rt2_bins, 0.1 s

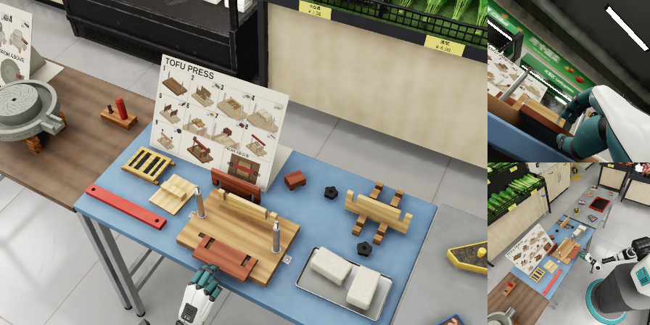R 365 -375 38, 76 -60 -26, 20 -16 97, 24, tips 15 27 124, 24 67 125, 6 66 125, -10 41 66, -21 39 59. Base. Camera -286 -413 1228, 64 -6 -76, -15 -99 -4

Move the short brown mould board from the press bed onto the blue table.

0 132 125 127 128 128 128 189 128 128 128 128 128 128 128 128 128 128 128 128 128 128 128 128 128 128
